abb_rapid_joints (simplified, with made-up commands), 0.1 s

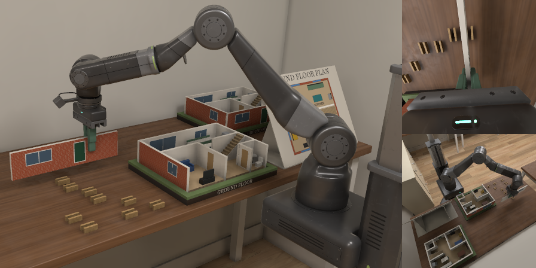R joints -48 56 49 0 74 -42, 556 449 900, 0 0 -100, 100 -1 0, 8. Torso joints 410. Base. Camera -667 1121 1460, 70 -63 -35, -65 -76 6
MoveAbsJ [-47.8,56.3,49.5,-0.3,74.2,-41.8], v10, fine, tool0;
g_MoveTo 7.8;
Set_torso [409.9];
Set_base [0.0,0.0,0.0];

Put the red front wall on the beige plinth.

MoveAbsJ [-47.2,49.0,56.3,0.0,74.7,-42.5], v400, fine, tool0;
g_MoveTo 0.0;
Set_base [0.0,0.1,0.0];
